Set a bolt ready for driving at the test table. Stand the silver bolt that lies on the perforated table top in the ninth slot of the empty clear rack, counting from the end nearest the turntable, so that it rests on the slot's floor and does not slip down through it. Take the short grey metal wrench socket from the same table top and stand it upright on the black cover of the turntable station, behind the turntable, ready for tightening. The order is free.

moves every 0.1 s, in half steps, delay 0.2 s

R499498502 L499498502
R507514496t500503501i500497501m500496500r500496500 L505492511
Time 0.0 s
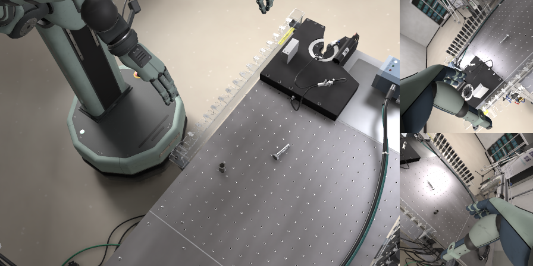C561 R461699394500600500579500439081t513490603i518589604m503589605r489590602e373643415 L515714466500600500421500561081t513510603i518411604m503411605r489410602e464638539

R524536486500500498500t500507501i500493501m500493500r500493500 L516482525
R536558479497500497500t500510501i500490501m500490500r500490500 L529474536
R544574476497500497500t500511500i500489500m500489500r500490500 L534468541
R547582473497500495500t500511500i500490500m500489500r500489500 L530468540
R549584472494500493500t500511500i500490500m500489500r500489500 L523472536
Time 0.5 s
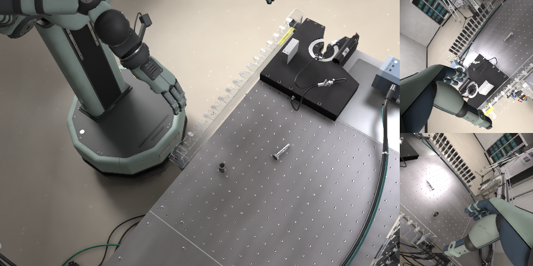C561 R468711389501600499579498439067t513499605i518578606m503580605r490580602e381648411 L521709473500600500421500561081t513510603i518411604m503411605r489410602e464638545

R547586473494500493500t500507500i500496500m500498500r500494500 L512482524
R549586470494500493500t501522497i500488499m500494499r500495500 L504492509
R547586471494500491500t500502500i500499500m500498500r500499500
R545588473494500491500t500505500i500497500m500497500r500498500
R542588476496500493500t499492501i500502500m500499500 L496498501
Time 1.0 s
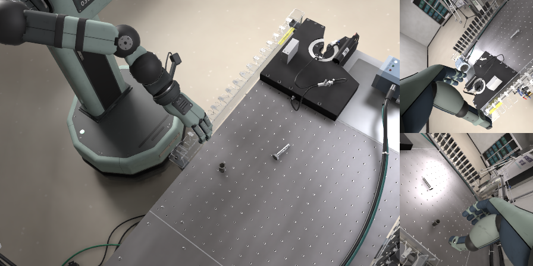C561 R483736381507600494579491439036t513519604i518565605m503569605r490569602e396661406 L525705478500600500421500561081t513510603i518411604m503411605r489410602e463638548

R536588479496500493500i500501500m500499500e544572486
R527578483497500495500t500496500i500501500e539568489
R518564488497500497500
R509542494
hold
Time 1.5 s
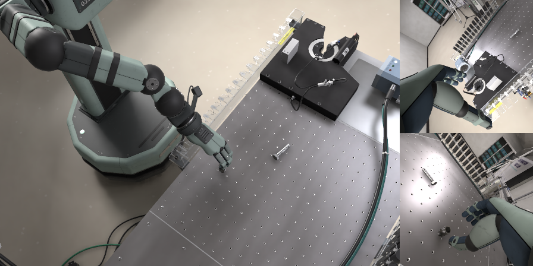C561 R493758375512599491578485440044t512511605i518568605m503568605r490568602e407678403 L524705478500600500421500561081t513510603i518411604m503411605r489410602e463638549

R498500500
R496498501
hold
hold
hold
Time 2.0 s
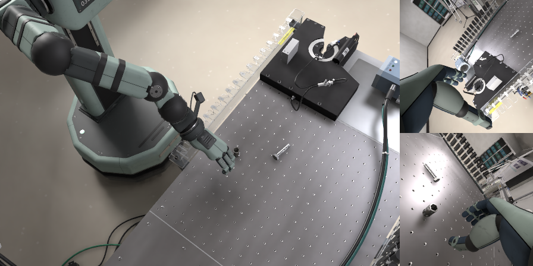C561 R493761375512599491578485440044t513511604i518568605m503568605r490568602e408680403 L524705478500600500421500561081t513510603i518411604m503411605r489410602e463638549

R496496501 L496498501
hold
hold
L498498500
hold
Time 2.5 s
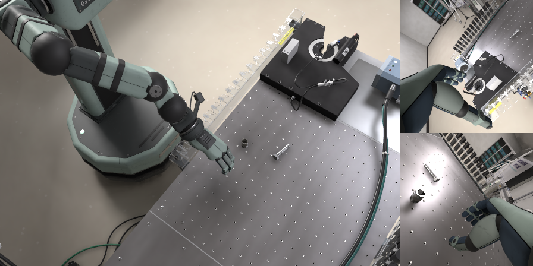C561 R493760375512599491578485440044t513511604i518568605m503568605r490568602e407679403 L524705478500600500421500561081t513510603i518411604m503411605r489410602e463638549

R503498505
R522496526
R542492548500498500500
R552488566500500502500
R556488571
R546504555
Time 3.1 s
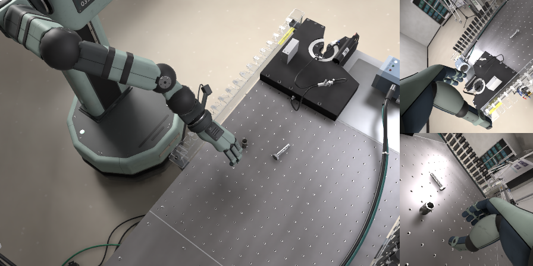C561 R501759384512599491579485440044t513511604i518568605m503568605r490568602e415680409 L524705478500600500421500561081t513510603i518411604m503411605r489410602e463638549

R530518534500500498500
R514514515
hold
R496498499
hold
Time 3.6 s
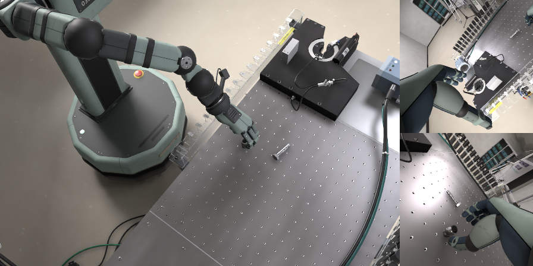C561 R509762393512599491578485440044t513511604i518568605m503568605r490568602e422684416 L524705478500600500421500561081t513510603i518411604m503411605r489410602e463638549

hold
R498500499
R500512498498500499500t500501500r500497500
R499524496t501509499i500495500m500498500
R500528498t500502500i500499500m500499500r500499500
R500526498t500505500i500497500m500498500r500499500
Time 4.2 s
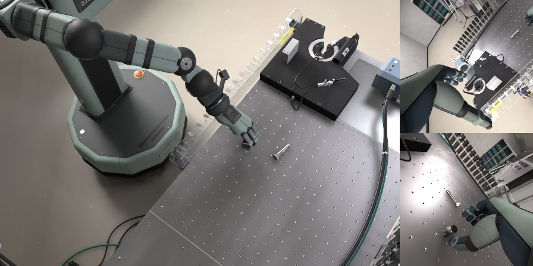C561 R509763393513599490578484440044t513512604i518567605m503568605r490567602e422686416 L524705478500600500421500561081t513510603i518411604m503411605r489410602e463638549

R498520500t499498500i500501500m500498500
R496516501i500499500
Ri500501500
R498500500i500500499
Rt500499500i500500499
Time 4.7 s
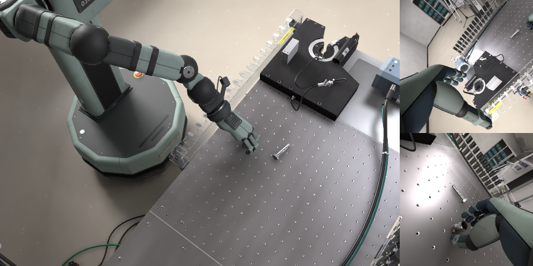C561 R509770392513599490578484440038t512515604i518565605m503565605r490566602e423689416 L524705478500600500421500561081t513510603i518411604m503411605r489410602e463638549

Ri500499500
Rt500501500m500499500r500498500
Rt500504500i500496500m500495500r500495500
Ri500496500r500495500
Rt500504500i500495500m500495500r500495500
Rt500504500i500496500m500495500r500495500
Ri500496500m500495500r500495500
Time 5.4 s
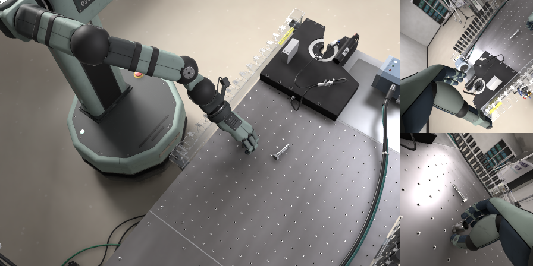C561 R509770392513599490578484440032t512517604i518561605m504561605r490561602e423690416 L524705478500600500421500561081t513510603i518411604m503411605r489410602e463638549

Rt500503500i500496500m500495500r500495500
Rt500503500i500496500m500495500r500495500
Rt500504500i500496500m500495500r500495500
Rt500504500i500496500m500495500r500494500
Rt500504500i500496500m500495500r500494500
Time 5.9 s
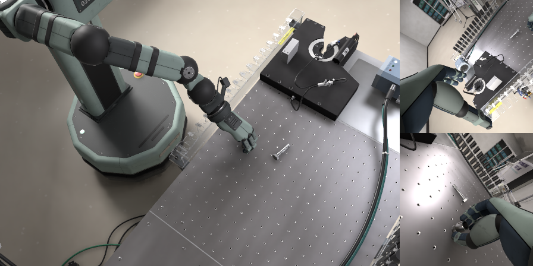C561 R509770392513599490578484440021t513521604i518555605m504554605r490554602e423690416 L524705478500600500421500561081t513510603i518411604m503411605r489410602e463638549

Rt500504500i500496500m500495500r500494500
Rt500499500i500496500m499500500r500494500
Ri500495500m500501500r500494500
Rt500506499i500498499m500498499r500499500
Rt501513497i500497498m501496498
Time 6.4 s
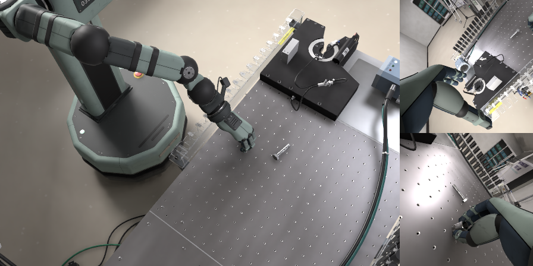C561 R509770392513599490578484440014t513523605i518551605m503550606r490545603e423689416 L524705478500600500421500561081t513510603i518411604m503411605r489410602e463638549

Rt501511498i500499499m500496499
R497494503t501508498i500497499
R499472513500496500500t501508498i499496499
R502450528499494502500t500509497i499494498m500495498
R506444554495490505500t500510497m501494498r500499500
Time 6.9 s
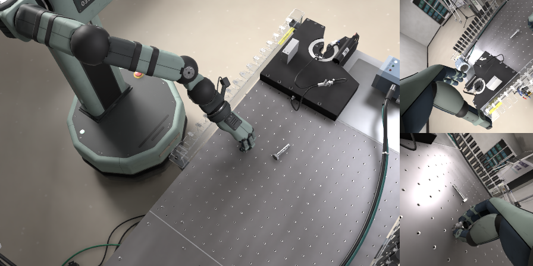C561 R509769393513599490579484440012t513526604i518551605m503550606r490545603e423688416 L524705478500600500421500561081t513510603i518411604m503411605r489410602e463638549

R514450579495484505500i500494498e512472532
R523462589496480507500
R529472592496478509500
R537480590496476507500
R543484589497474507500
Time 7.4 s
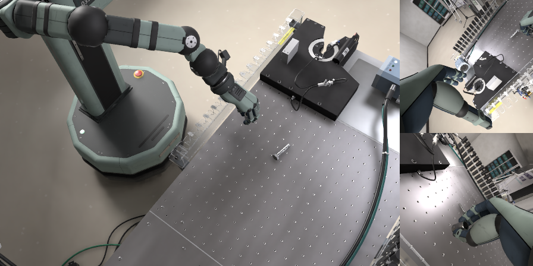C561 R514756411509599488587486453012t513526604i518550605m504549606r490544603e426680427 L524705478500600500421500561081t513510603i518411604m503411605r489410602e463638549

R546486584503474505500
R548486573504472501500
R546486567505468497500
R545488563509468494500
R539494555508472490500
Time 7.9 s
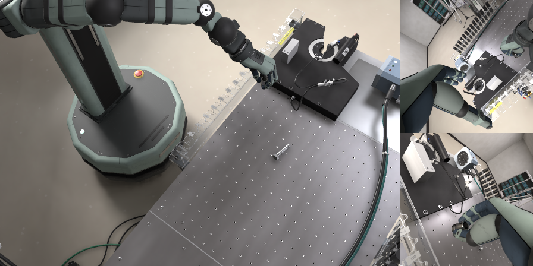C561 R527752435508599490597490477011t513526604i518550605m504549606r490544603e433685440 L524705478500600500421500561081t513510603i518411604m503411605r489410602e463638548

R530506549508474490500
R518518533506482492500
R508524519503490495500
R500516508
hold
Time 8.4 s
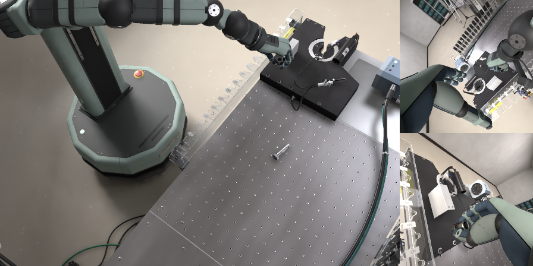C561 R537754448515599499599485499011t513526604i518550605m504549606r490544603e435694444 L524705478500600500421500561081t513510603i518411604m503411605r489410602e463638548

hold
R496498501
hold
hold
hold
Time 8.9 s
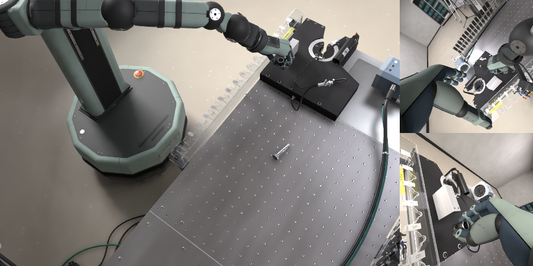C561 R537756449516599500599484500011t513526604i518550605m504549606r490544603e436694445 L524705478500600500421500561081t513510603i518411604m503411605r489410602e463638549

hold
R494498499
R491498498
Rm500494497
R496496499
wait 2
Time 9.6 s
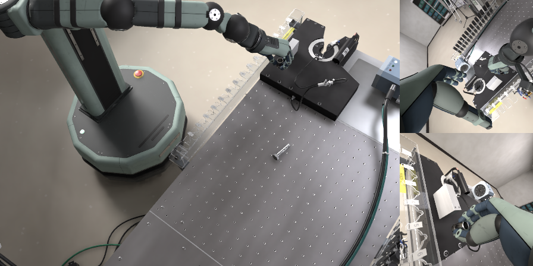C561 R536756448516599500599484499011t513526604i518550605m503549606r490544603e435694444 L524705478500600500421500561081t513510603i518411604m503411605r489410602e463638548

R496508501
R496518501
R496520499
R496518499
R494514499502498500500
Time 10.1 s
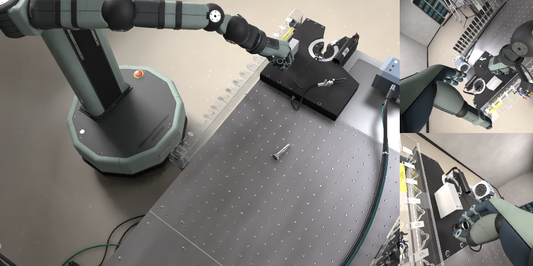C561 R537759448516599500599484499011t513526604i518550605m503549606r490544603e436696444 L524705478500600500421500561081t513510603i518411604m503411605r489410602e463638548

R494510499
hold
hold
Rt500511497m500493497
Rt499510497i500495499m500494497
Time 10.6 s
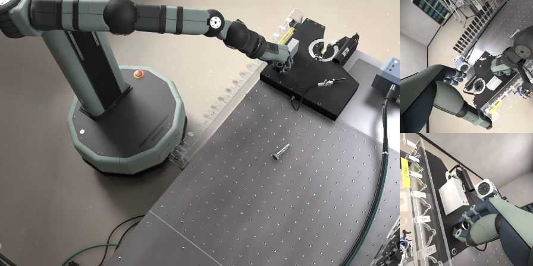C561 R536761448516599501599484500011t513526604i518550605m503549606r490544603e436698444 L524705478500600500421500561081t513510603i518411604m503411605r489410602e463638548

Rt500508498i500496499m500495498
Rt500503500i500499500m501498500
Rt500499500i499500500m501500500
Ri500501500m500501500r500501500
Rt500499500r500502500
